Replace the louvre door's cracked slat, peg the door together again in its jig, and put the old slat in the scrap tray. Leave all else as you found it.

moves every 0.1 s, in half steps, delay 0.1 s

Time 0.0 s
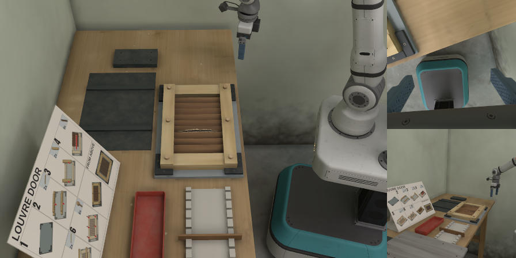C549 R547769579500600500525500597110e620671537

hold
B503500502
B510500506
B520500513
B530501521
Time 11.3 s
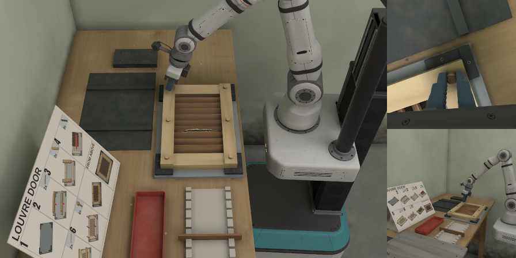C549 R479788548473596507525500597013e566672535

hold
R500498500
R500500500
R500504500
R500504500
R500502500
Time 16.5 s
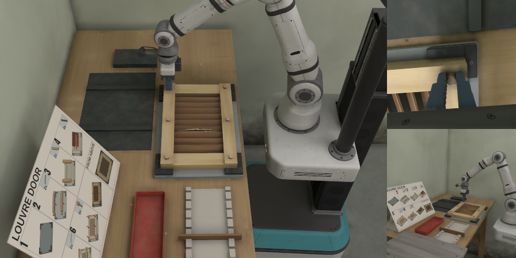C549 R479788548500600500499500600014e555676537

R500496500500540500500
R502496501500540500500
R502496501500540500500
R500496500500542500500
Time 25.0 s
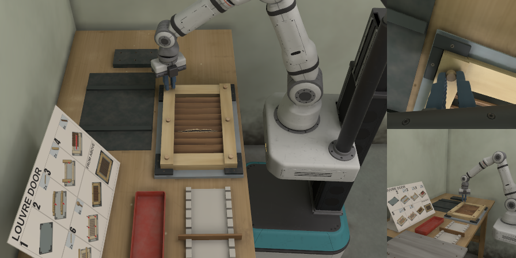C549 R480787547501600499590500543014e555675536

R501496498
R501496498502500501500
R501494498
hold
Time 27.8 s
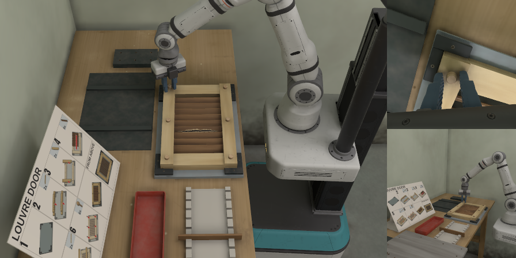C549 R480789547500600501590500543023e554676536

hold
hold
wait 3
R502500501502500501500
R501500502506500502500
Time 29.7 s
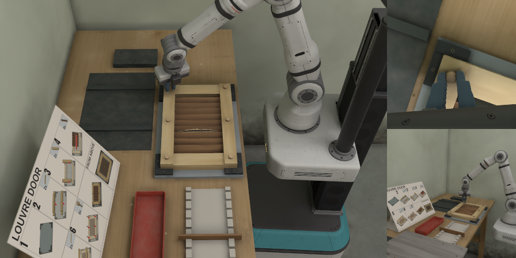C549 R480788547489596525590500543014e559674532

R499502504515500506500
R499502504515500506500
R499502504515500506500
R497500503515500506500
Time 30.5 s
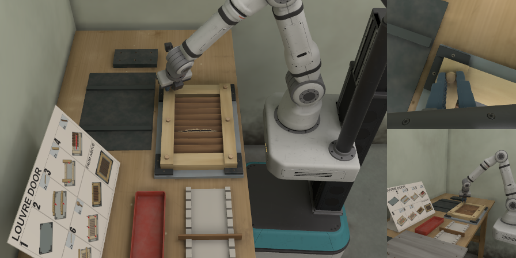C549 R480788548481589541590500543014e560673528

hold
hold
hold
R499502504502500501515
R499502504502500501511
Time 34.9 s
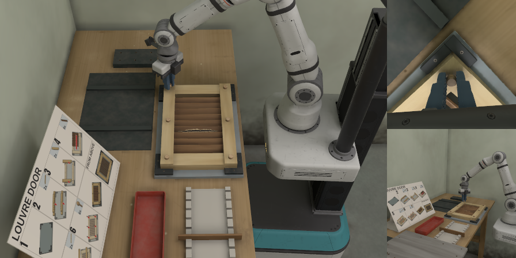C549 R479787548500600500562500579014e555676537

R500496500500476500500
R500496500500474500500
R500496500500472500500
R501496498500472500500
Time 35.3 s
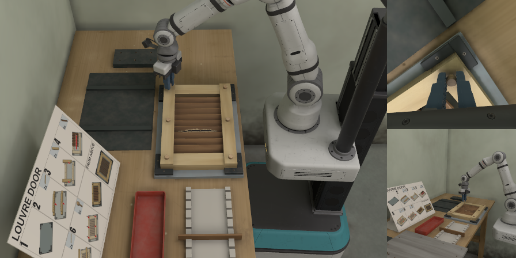C549 R479787548500600500548500588014e555675537

R501494498500472500500
R501494498499470502500
R500496500500470500500
R500496500500472500500
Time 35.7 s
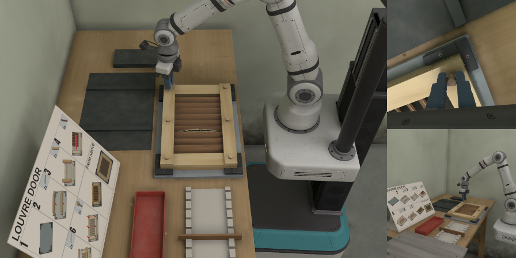C549 R479786548499600500529500596014e555675537

R500496500500472500500
R500496500500472500500
R500496500500474500500
R500496500500478500500
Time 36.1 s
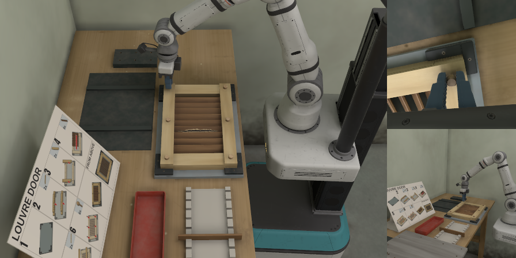C549 R479786548500600500509500600014e555675537

R502496501500484500500
R502496501500490500500
hold
hold
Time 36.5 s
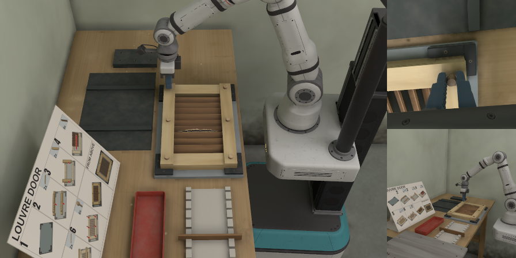C549 R479786548500600500499500600014e556675537

R500498500
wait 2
R500498500500522500500
R502496501500546500500
R500496500500558500500
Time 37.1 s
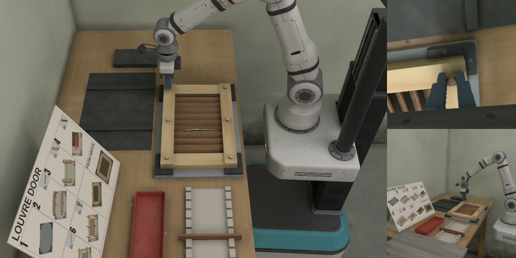C549 R479786548500600500509500600014e555675537

R500496500500558500500
R500496500500558500500
R500494500500558500500
R500494500499558502500
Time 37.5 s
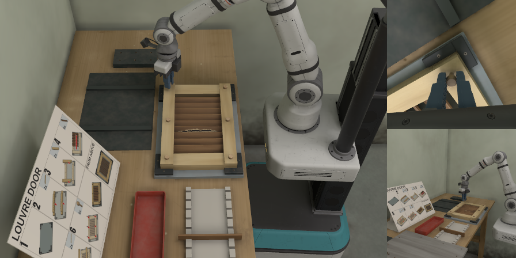C549 R479785548500600500548500588014e556675537

R500496500500558500500
R502500501500558500500
R500500500500558500500
R502500501500558500500
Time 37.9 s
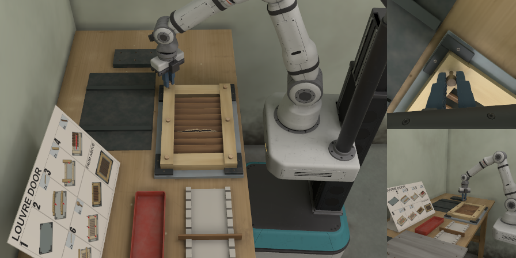C549 R479785548500600500578500562014e556675536

R500498500500554500500
R500500500500536500500
hold
hold
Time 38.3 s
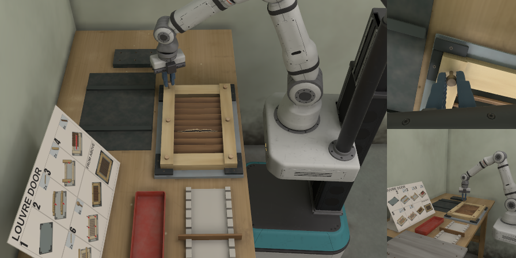C549 R479784548500600500594500535014e556675536

hold
R500492500
R500484500
R500478500
R501476498
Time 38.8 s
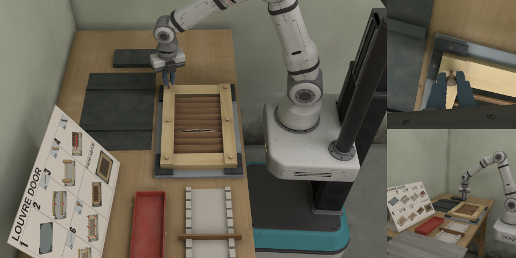C549 R479783548500600500594500535014e557675536

R500470500
R499468504500498500500
R495476517500488500500
R488490528500478500500
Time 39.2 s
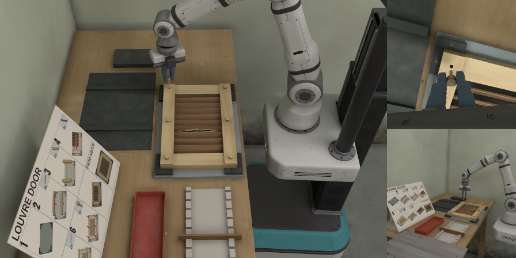C549 R479778548500600500594500535014e560674536

R483498539500470500500
R482502543500468500500
R482502543502468501500
R480502540502468501500
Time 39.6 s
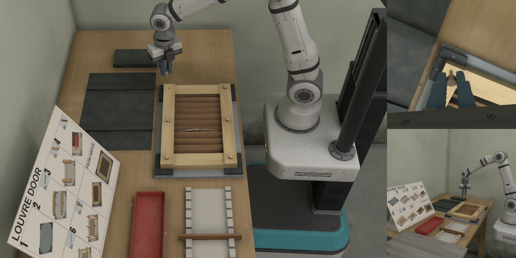C549 R476776555500600500585500552014e557675538

R480502542502466501500
R481502545500466500500
R481502545500466500500
R481504545500468500500
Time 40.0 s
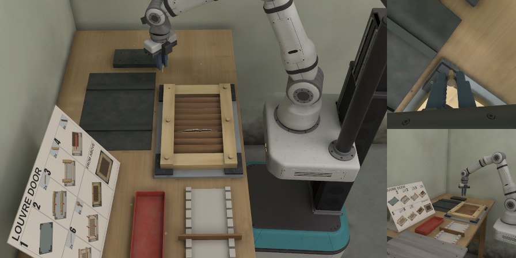C549 R472777564500600501571500570014e553677542

R479504544500468500500
R479504544500468500500
R482502543502466501500
R483500545502466501500
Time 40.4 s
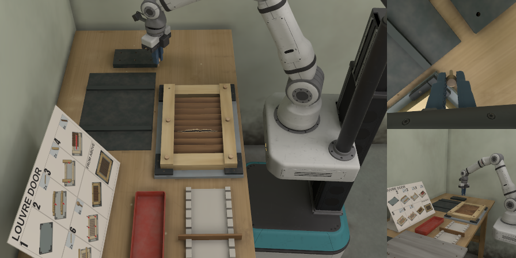C549 R468778573500600500553500585014e548680546

R483500545500466500500
R481502545500468500500
R481504545500468500500
R481504545502466501500
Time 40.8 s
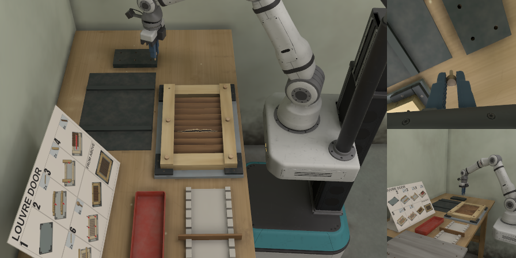C549 R465778582500600500532500595014e544683550

R481506547500466500500
R482506543500468500500
R486510536500474500500
R491512526502480501500
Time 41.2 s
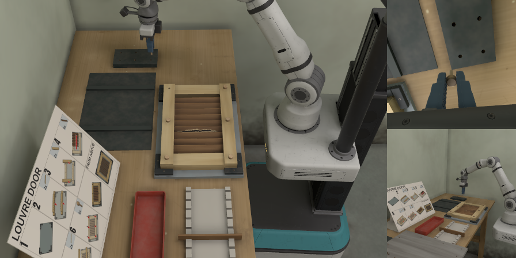C549 R461779591500600500509500600014e540687555

R493518517502488501500
R495520509
R499522504
R500520500
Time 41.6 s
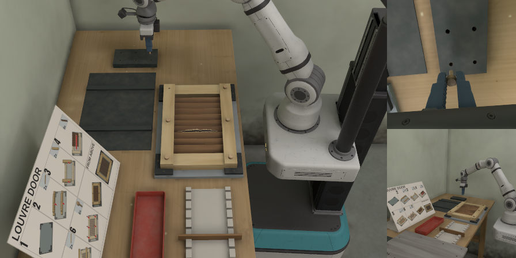C549 R459782595500600501499499600014e537689557

R500514500
hold
hold
hold
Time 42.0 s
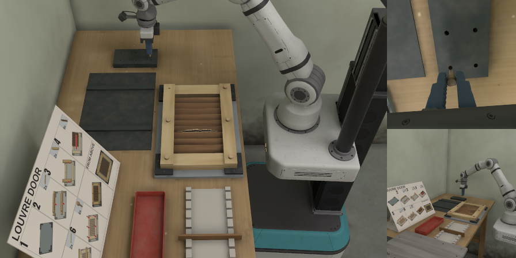C549 R459785595500600501500499600014e536690558

R501504498
R501508498
R501514496
R501514498
R501512498
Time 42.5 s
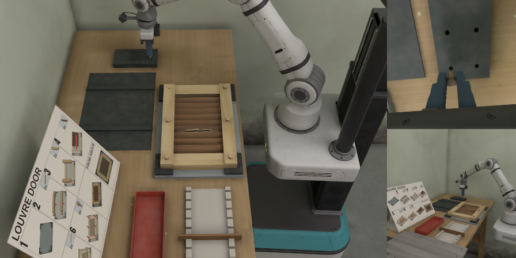C549 R459787594500600501500499600014e536690558

R500508500
hold
R500502500
hold
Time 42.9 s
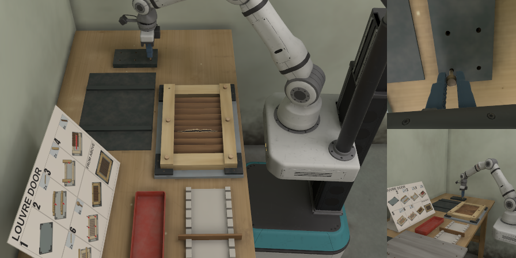C549 R459789594500600501500499600014e536691558

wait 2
R499502502
R499504502
R499506502
R500506500
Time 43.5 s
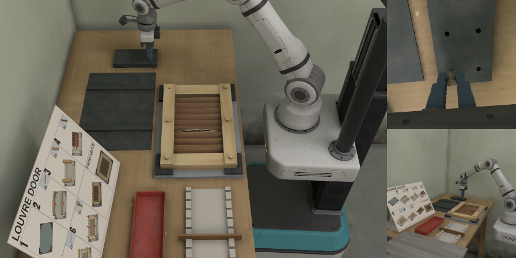C549 R459789594500600501500499600014e535691558

R500508500
R501512498
R501514498
R500512500
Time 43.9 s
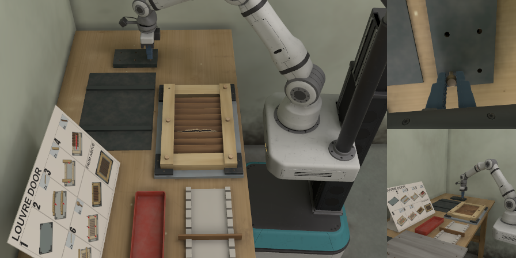C549 R459791594500600501500499600014e535692558

R500508500
hold
R500500500
hold
hold
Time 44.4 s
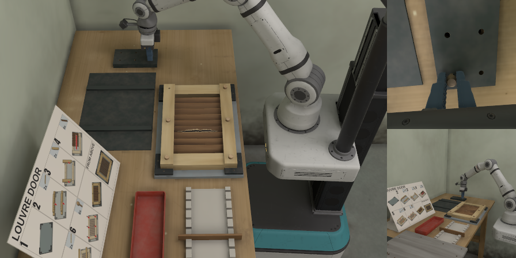C549 R459793594500600501500499600014e534692559

hold
R500500500498500499514
R500500500498500499513
hold
R502498501
hold
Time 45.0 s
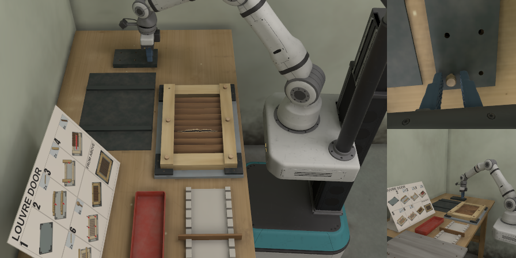C549 R459793594500600500499500600028e534692559

hold
hold
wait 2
R500492500
R498480499
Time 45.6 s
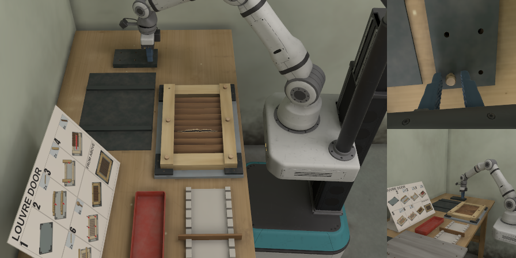C549 R459793594500600500500500600027e534692559

R498464499
R499452498
R500448492
R505452483
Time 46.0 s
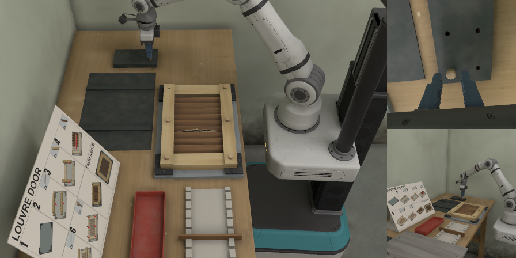C549 R459787594500600500500500600027e536691558

R512464458
R520478435
R523488417
R523494409
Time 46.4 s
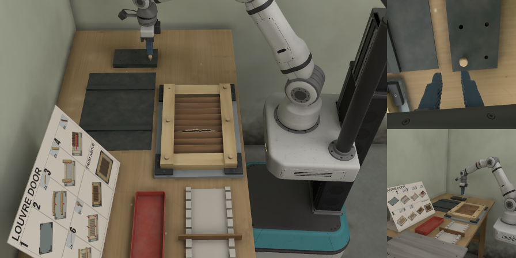C549 R461779587500600500500500600027e540686553

R523498403
R524500399500500500500
R520502398
R518502397
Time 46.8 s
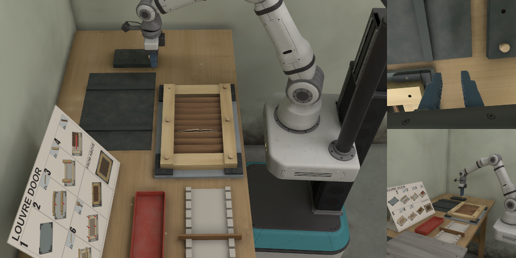C549 R466779568500600501500499600027e547680544

R520500400
R524498401
R526496401
R528498402
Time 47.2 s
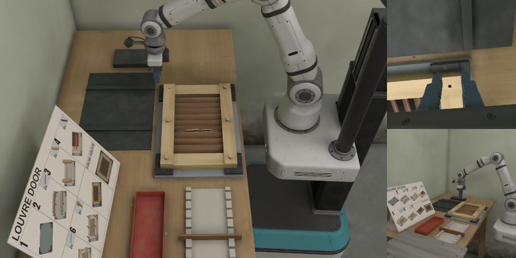C549 R470779547500600501500499600027e552677536

R528500402
R528498400
R524498401
R520498408
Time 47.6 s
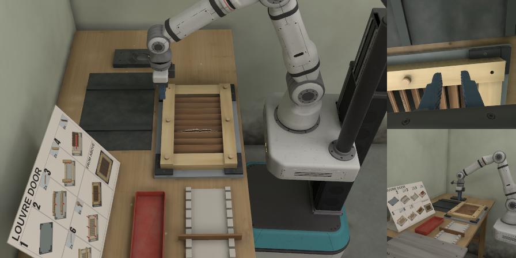C549 R476779527500600501500499600027e557675529

R515502425
R511508445
R507514467
R505520481
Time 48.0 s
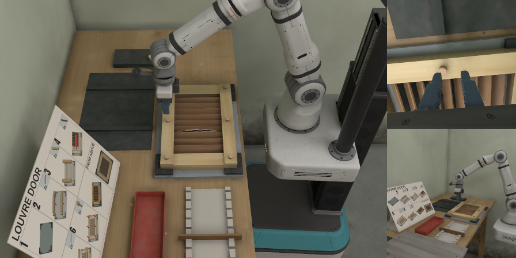C549 R479779512500600501500499600027e558674525

R502522492
R501520498
R498512499
hold
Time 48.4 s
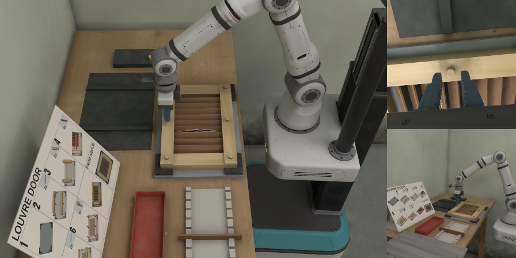C549 R479783509500600500500500600027e557675524

R500500500
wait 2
R500506500
R500512500
R501516498
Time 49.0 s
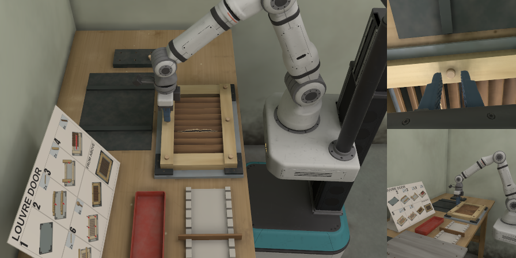C549 R479784509500600500499500600027e556675524

R501516498
R502516501
R501514502
R500508500
